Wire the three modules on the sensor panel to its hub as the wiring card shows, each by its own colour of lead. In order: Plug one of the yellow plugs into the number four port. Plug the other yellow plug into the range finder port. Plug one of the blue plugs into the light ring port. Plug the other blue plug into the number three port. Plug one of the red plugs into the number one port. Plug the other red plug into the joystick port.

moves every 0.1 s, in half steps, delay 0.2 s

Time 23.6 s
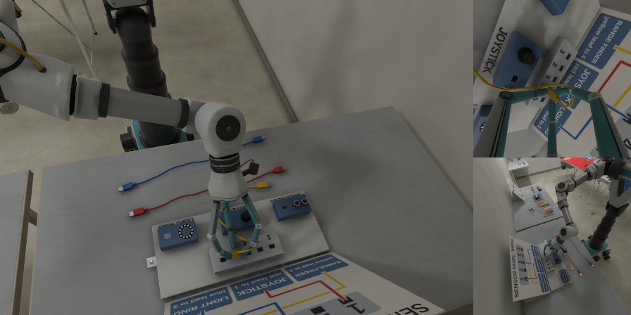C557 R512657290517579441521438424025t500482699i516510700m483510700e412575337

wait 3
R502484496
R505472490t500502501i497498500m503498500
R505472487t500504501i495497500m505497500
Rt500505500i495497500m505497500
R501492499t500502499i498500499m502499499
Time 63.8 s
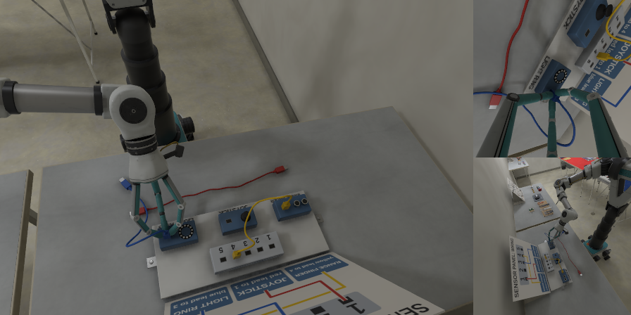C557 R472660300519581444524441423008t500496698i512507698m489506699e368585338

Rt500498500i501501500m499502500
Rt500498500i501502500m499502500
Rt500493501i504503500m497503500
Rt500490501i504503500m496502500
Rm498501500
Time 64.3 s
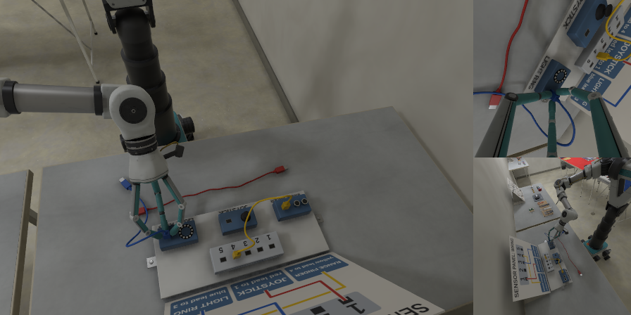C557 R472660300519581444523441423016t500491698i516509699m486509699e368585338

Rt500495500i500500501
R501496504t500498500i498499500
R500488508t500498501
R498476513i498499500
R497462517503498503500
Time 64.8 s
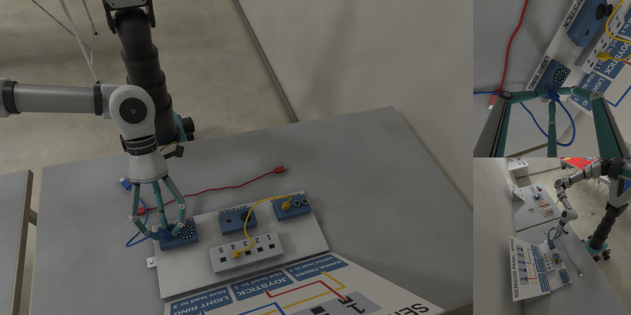C557 R472660300519581444523441423025t500483698i517510699m483510699e368585338

R494454520508496506500t500497500i502501500m498501500
R492448521521494514500
R489446521529490519500e506438480
R489446524537486525500
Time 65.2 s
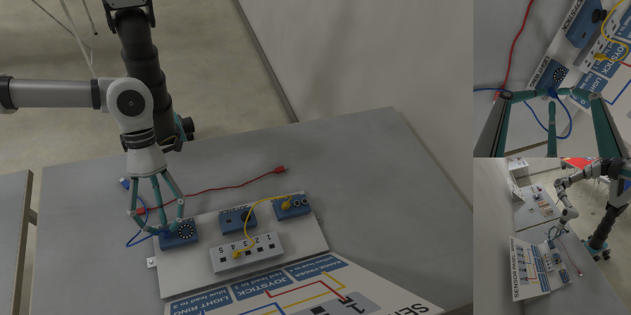C557 R471655303518582446525443422027t500480699i517510699m483510699e367582337

R486448526541484527500
R482454530543484529500
R478460532543484529500
R475470534543484529500
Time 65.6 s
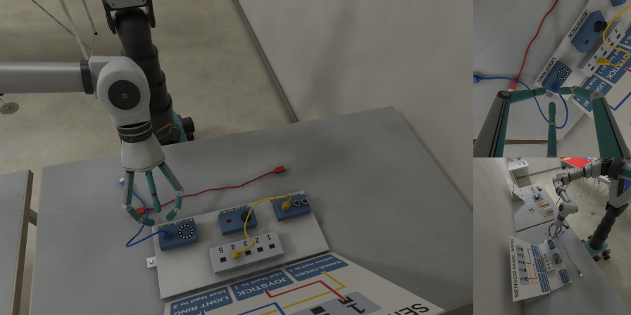C557 R468648307510593464537463415030t500479699i518511699m482511699e370571334

R473478536543484529500
R470490536543484529500
R466500534543484529500
R466512531543484529500
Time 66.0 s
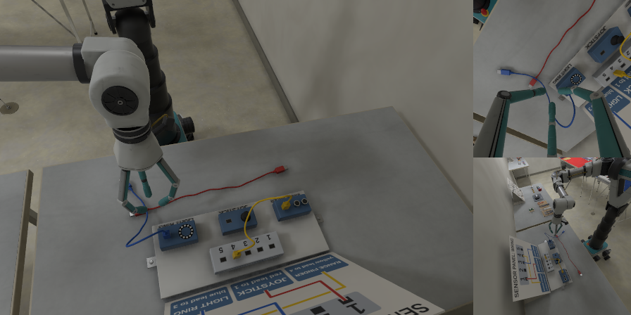C557 R463644313498599486548489413030t500479699i518511699m482511699e374566332

R469518529543484529500
R471526527541484527500e550506498
R474532524541484527500
R474538522541486527500
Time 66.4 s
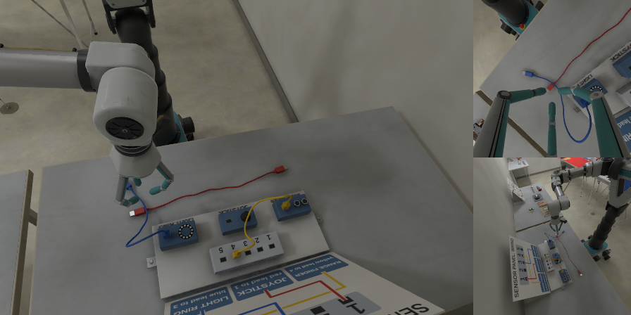C557 R457646319483598508555517418030t500479699i518511699m482511699e380566332

R477544522543486529500e575516504
R479548522543484529500e588506506
R482550519540484528500e599498509
R484552515540484528500e614502517
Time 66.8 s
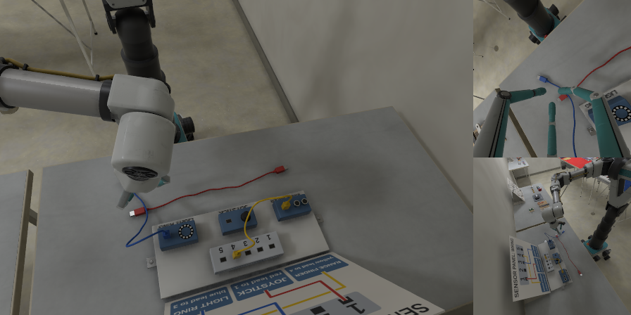C557 R451652324467590528557543430030t500479699i518511699m482511699e391568332

R487550512539484527500e625512526
R490542510532488522500e611520528
R495530507522490515500e587524526
R497516506512494508500e552518518
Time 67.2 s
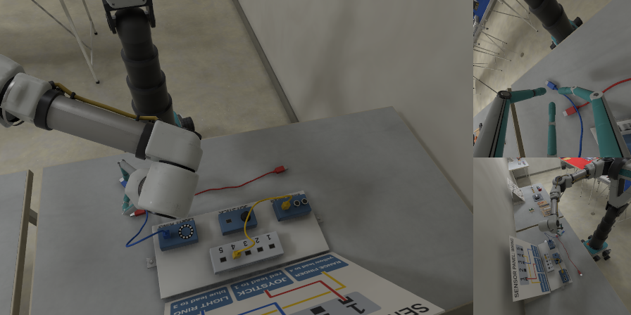C557 R448659327451576544554565447030t500479699i518511699m482511699e409569335

hold
hold
hold
hold
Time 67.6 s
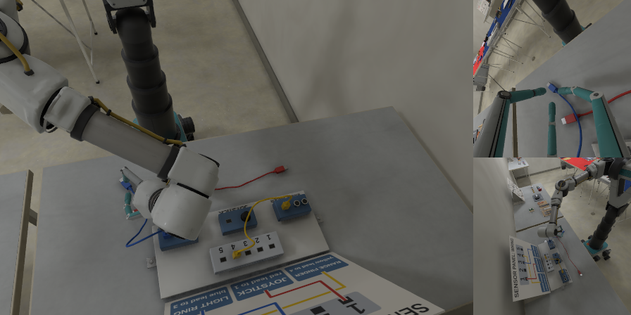C557 R447662327446569548552572454030t500479699i518511699m482511699e415571337

hold
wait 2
R487516515
R475534529499502501500
R463548537
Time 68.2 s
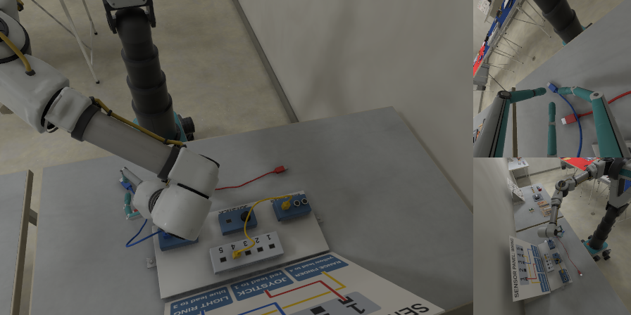C557 R446662328446570547553572454030t500479699i518511699m482511699e415571337

R463548537
R473538527
R485526516
hold
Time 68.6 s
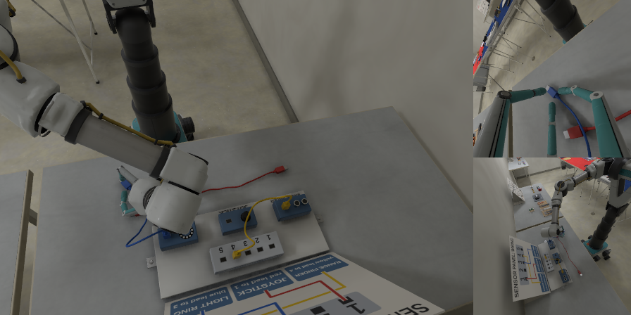C557 R441670333446569548552572454030t500479699i518511699m482511699e409574336

hold
Ri501503501m499503501
Rt500502500i499502501m501502501
Rt500505500i497501501m503501501
hold
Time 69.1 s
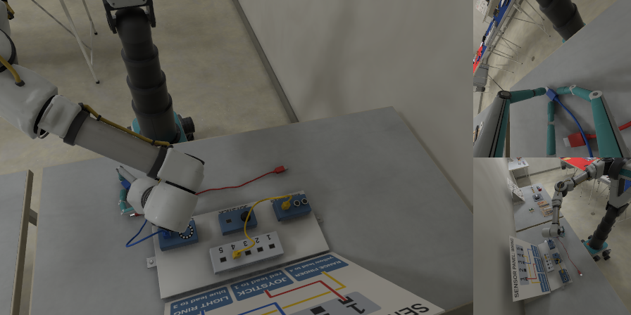C557 R440671333446570548552572454027t500479699i518507698m482507698e408575336

Rt500505500i497501501m504501501
Rt500505500i496501501m504501501
Rt500505500i496501501m504501501
Rt500505500i500503500m501502500
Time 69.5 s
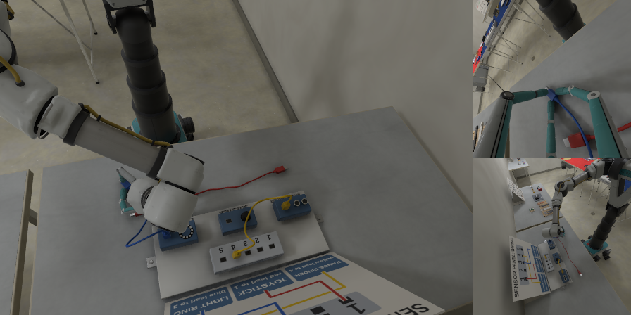C557 R440672333446570548552572454017t500485699i514505699m486505699e408575336

Rt500505500i500503500m500503500
Rt500501500i498501500m502501500
Rt500506497i489496497m511496497
Rt500513494i480491492m520491492
Rt500518492i475488489m526488489
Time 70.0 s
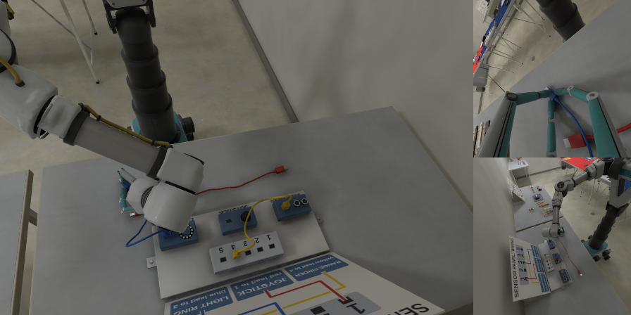C557 R440672333446569548552572454011t500491699i512505699m488504699e408575336

R500498503
R501490501t500515494i475489489
R501480501t500514495
R501464501499500499500t500513496m525489489
R500448503e486464488
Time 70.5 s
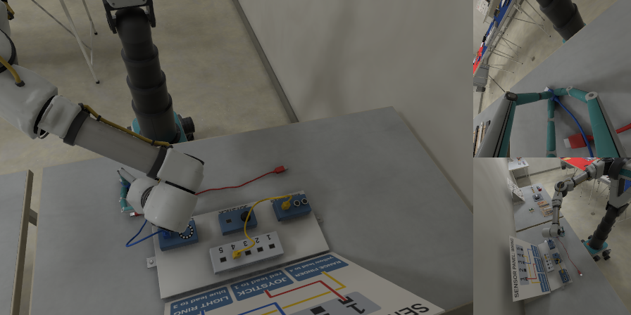C557 R440671333446569548552572454007t500495696i512504699m489504699e408575336

R501444504t500510496i474489488m526489488
R501450504
R501466504
hold
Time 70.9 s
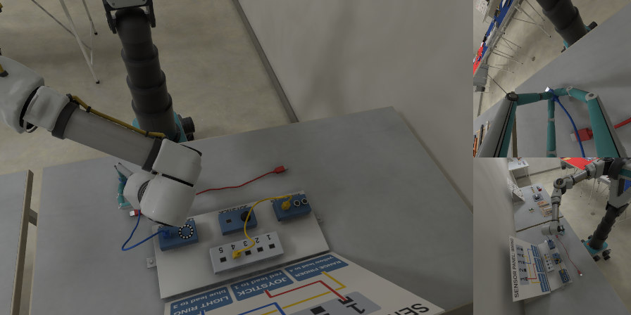C557 R440664333447570547552571453007t500495697i512504698m489504699e405569334

hold
R501496501i473490488m527490488
hold
hold
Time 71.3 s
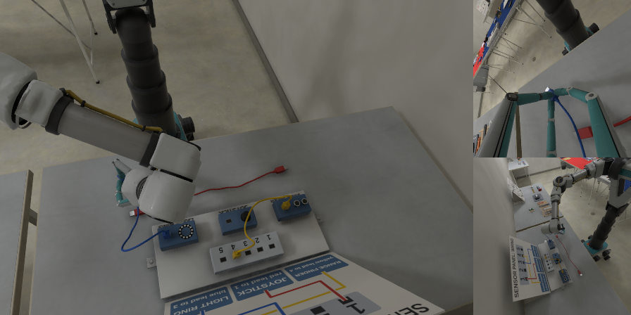C557 R440661334447570547552571453007t500495697i512504699m489504699e405568334

R506480500493502495500
R513462499486504491500t500509497
R529442490475508485500
R546434482467512479500i472491488m528491488
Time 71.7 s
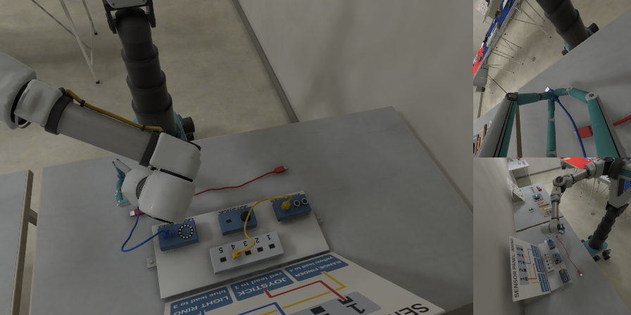C557 R441660333448572546553569451007t500495697i512505699m489504699e403566333

R560436474461514476500
R571442467460516474500e478440493
R578450466460514474500i473491489m527492488e489448497
R581456463460514474500e492450500
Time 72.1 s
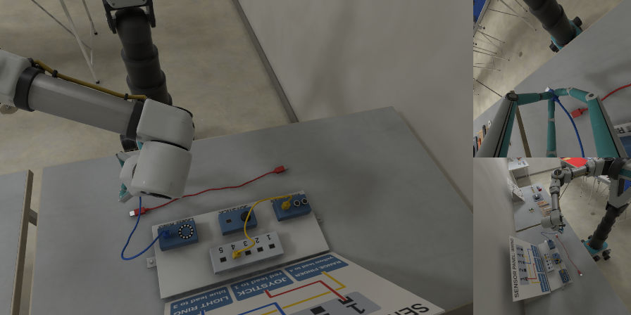C557 R450651328460585534556552436007t500496697i512505699m489505699e397556332

R582464465459514473500
R583468464459516473500
R585474465460516472500t500508498i472492488m528492488
R586476464460514472500
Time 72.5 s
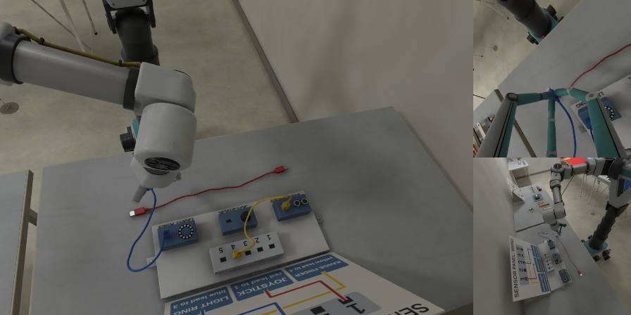C557 R463646321474595517556529423007t500496697i512505699m489505699e397549331

R586480464459514473500
R586482464459514473500
R586486464459514473500
R586490464459514473500e523494504
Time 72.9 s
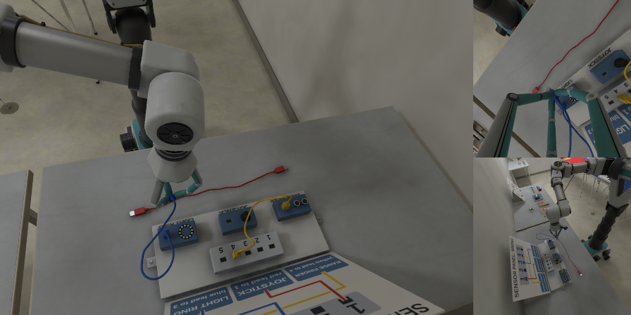C557 R477643314489599497552503415007t500496697i512506699m489505699e398546332

R588496465459514473500
R588500465459514473500t500507498
R588504465459514473500
R588510465459514473500
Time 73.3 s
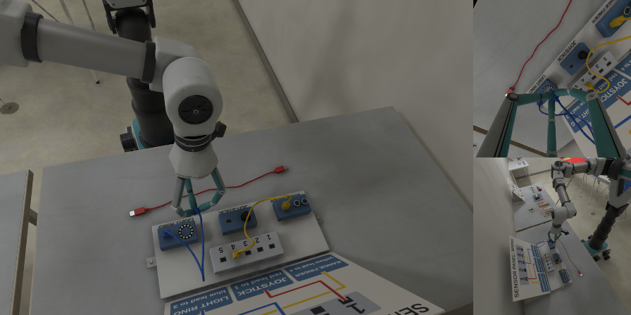C557 R492642306502597475544477413007t500496697i512506699m489505699e403546333

R586516464459514473500t500506498i471492488m529493488
R586524464459514473500
R586536464461512476500
R585544465467510479500e567566522
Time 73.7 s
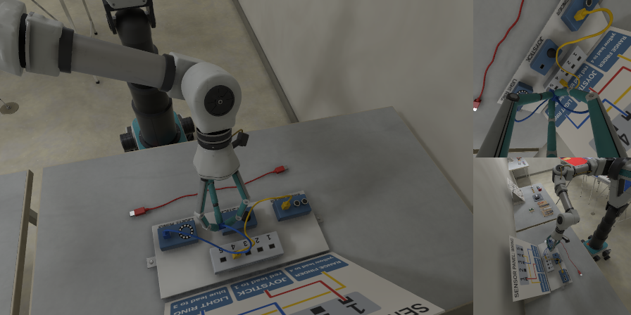C557 R506644298512588455532453418007t500496697i512506699m489505699e410551334

R570546470478506485500e560556524
R549542479m529493487
R527528488t500505498
Rt500514494i475487489m525487489
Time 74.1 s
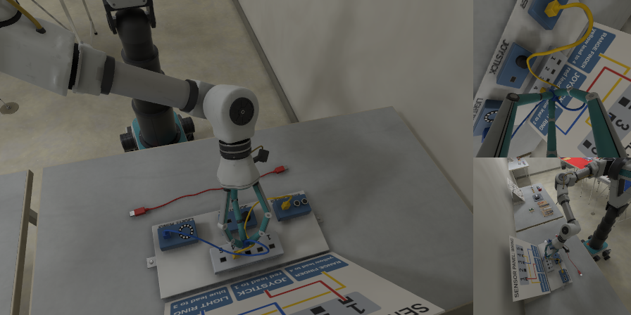C557 R518651292517580442524440424007t500496697i512506699m489505699e420560337

hold
R501500501
hold
hold
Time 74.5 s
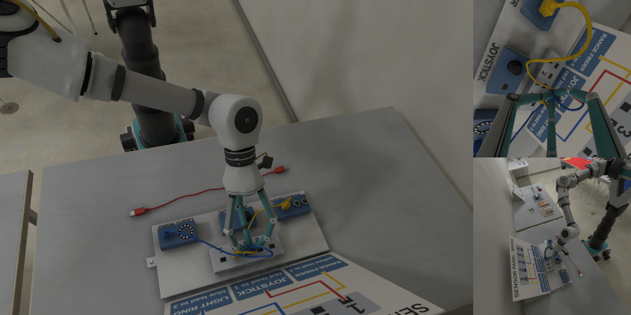C557 R520653291518579442523439424006t500497697i512505699m489505699e421562338

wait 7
R500504506499504496500
R500510508497508491500
R498516510497508491500
R498516507
R500514506
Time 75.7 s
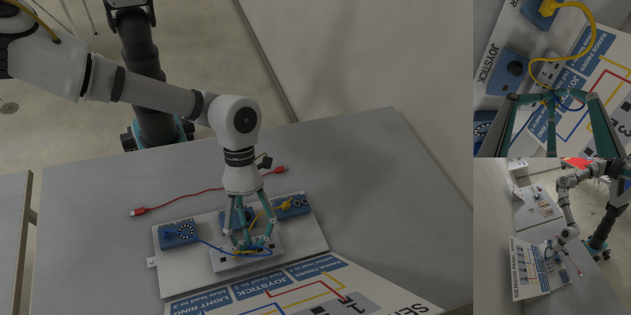C557 R519654292518578441520438424006t500497697i512505699m489505699e420564338

R501510501
R501510501
R500510503
hold
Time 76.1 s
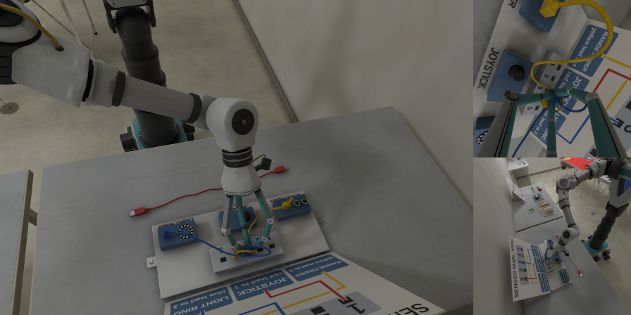C557 R519656292519578440518437424006t500497697i512505699m489505699e420566338

hold
hold
R501508501
R500510503
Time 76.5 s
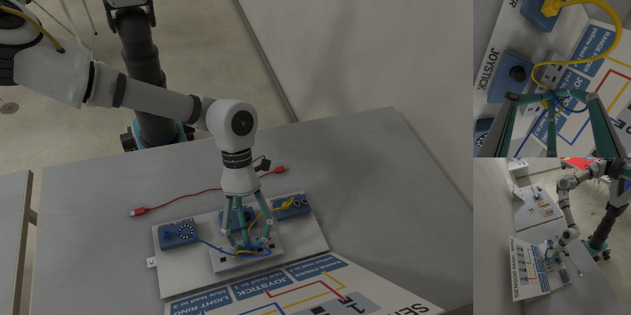C557 R519657292519578440518437424006t500497697i512505699m489505699e420566338

R501510504
hold
hold
hold
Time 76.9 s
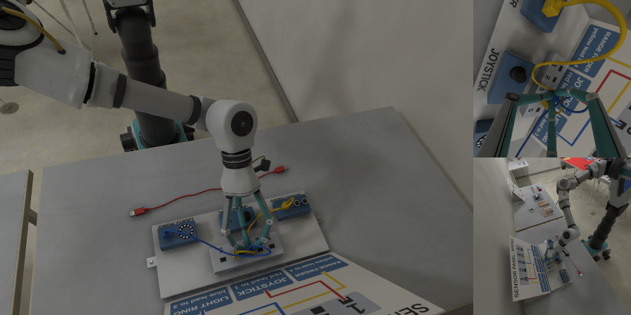C557 R519658292519577440518437425006t500498696i512506699m489506699e420567339

R500510500
R500514497
R500516497
R499516499
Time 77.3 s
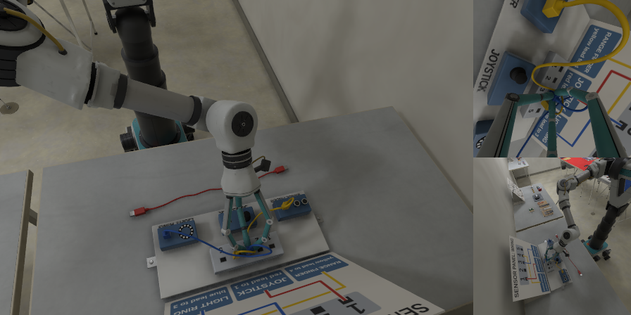C557 R519658292519577440518437425006t500498696i512505699m489507699e421567339

R499508499e503500500
R500498497t500510496m524485489e501492499
R500496497t500504498i481491492m517489492
Rt500493502i493498498m505496498
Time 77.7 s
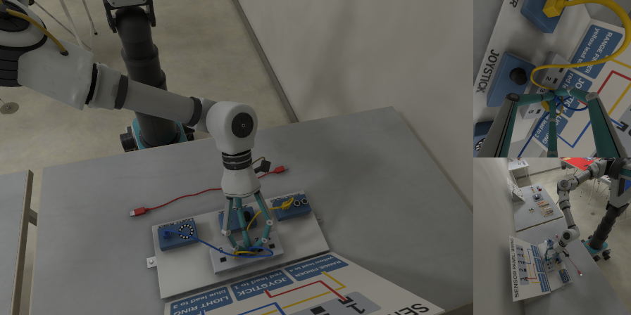C557 R519658292519577440518437425006t500498696i512505699m489507699e421567339

Rt500487503i501503500m497502500
Rt500486504i502505501m496503501
Rt500491502i502505501m496504501
R500496500t500498500i502504500m496503501
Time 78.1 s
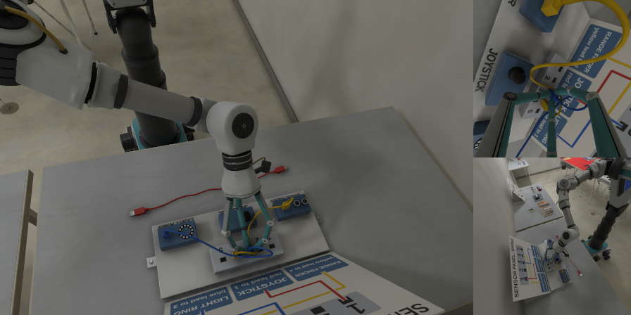C557 R520658292519578440518437424017t500485699i514506699m488507699e421567339

R502480496500498506500
R505466490500496508500t500504500i500501500m497501501
R505464490t500505500i501500500m498500501
Rt500505500
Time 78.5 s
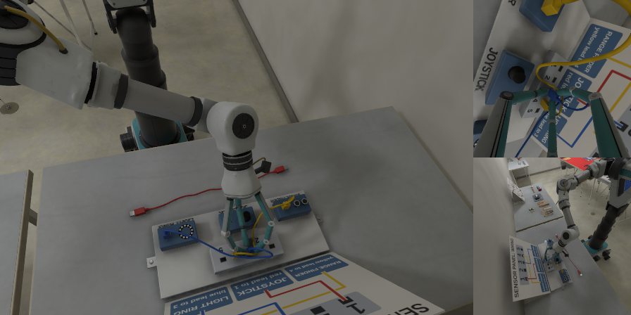C557 R519657291518578440520438424020t500484699i515510699m486507699e421565339

Rt500502499i498497499m503500499
Rt500507497i491494497m510496497
hold
hold
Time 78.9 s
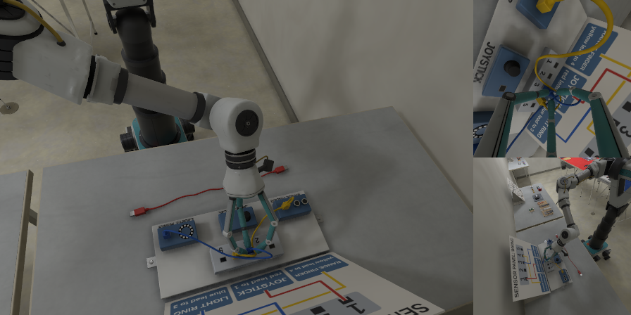C557 R520654290517578440522438425012t500487699i512507698m489505698e422563338

Rt500505499
R501500501
R501506501t500505499
R501514501i496498500m504498499
R500520503
R500524503i496497499
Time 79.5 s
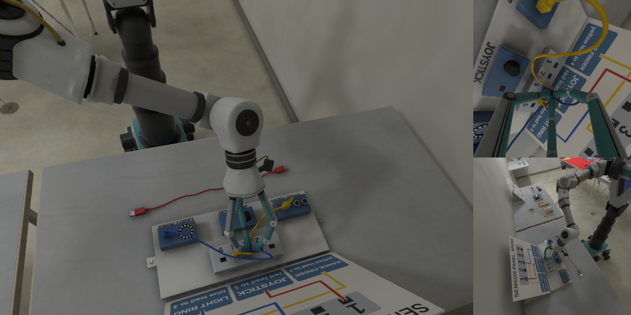C557 R520654290517578440522438425006t500490698i508505697m493504697e422564339

R498524507t500503500m505498499
R498522515501500501500t500502500i495497498
R496524520
R496524520t500501500i494494498m506493498e501506501
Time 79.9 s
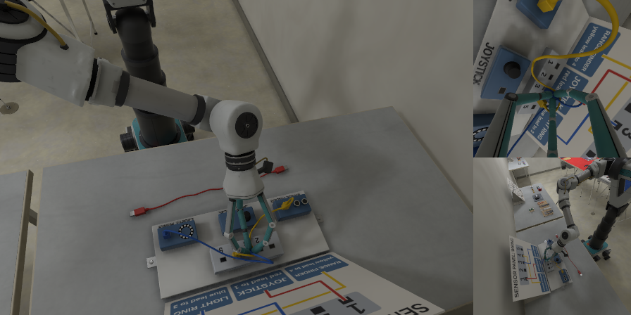C557 R520656290517578440521437425005t500495697i509507698m493507698e422566339

R495524518
R497524517
R497522511
Rt500501500i493493498
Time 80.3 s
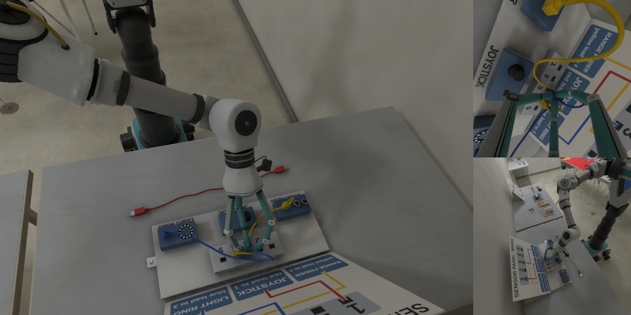C557 R519657292517578439521437425007t500496697i510509699m492510699e422566339

hold
hold
Rt500493502i500496501m499496500
Ri500495501m499495500
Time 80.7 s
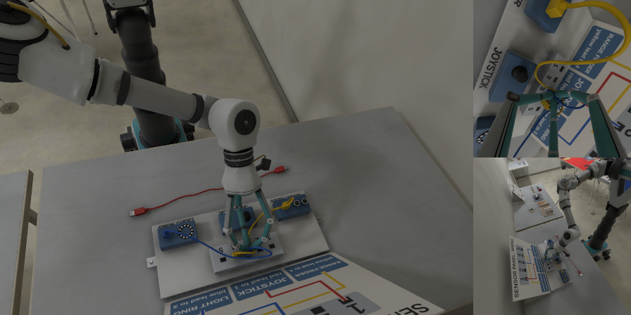C557 R519657293517578439521437425006t500497697i509509699m492509699e422566339

R498514504m499494501
R501504499i499493501m500492501
R502496493i499492500
R503490489i499492500m501491499
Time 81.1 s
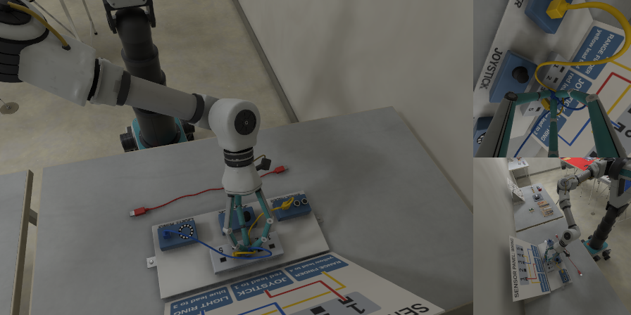C557 R519657293517578440522437425011t500490699i509509700m490509700e422566339

R502488490t500497500i502495499m499495499
Rt500493500i507500500m494500499
Ri508503500m493503500
Ri507505500m496505500
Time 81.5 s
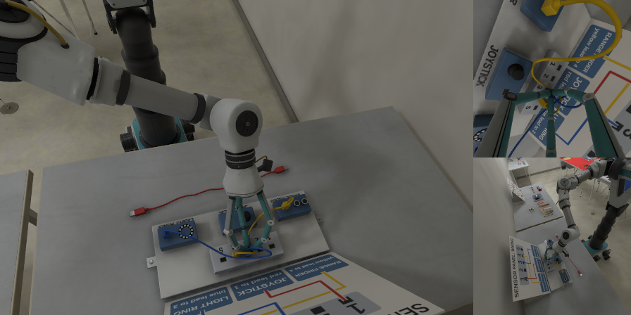C557 R520656291517579440522438425011t500486699i511502699m488502699e422565339

Ri505504500m499505500
Ri504504501m499505501
R501496501i502503501m499504501
R501486507m499504501
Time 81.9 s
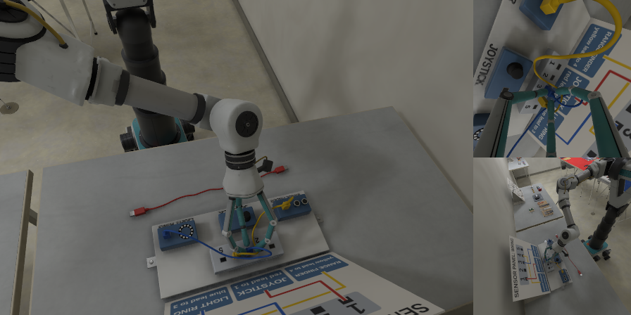C557 R519656291517579441522438424021t500483699i517508699m486506699e422564339

R498474513m499504501
R492460521500498503500
R488450528503496506500t500496500i503502500m496505500e486462491
R480448532506486516500i502502500m496502500e486448491
